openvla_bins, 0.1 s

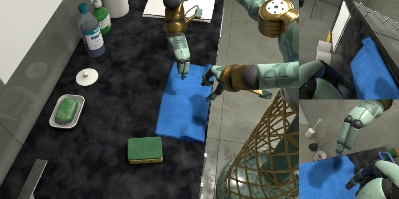R 94 -89 831, 2 60 80, 15 79 -59, 26, tips 13 13 105, 13 65 106, 5 37 63. L 161 -26 780, -36 57 74, 14 82 -56, 26, tips 13 -13 104, 13 -66 106, 5 -37 62. Camera 724, -7 -59 -81

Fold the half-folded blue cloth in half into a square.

125 133 132 130 136 136 81 128 128 128 128 128 128 128 128 128 129 128 135 127 129 138 81 128 128 128 128 128 128 128 128 128
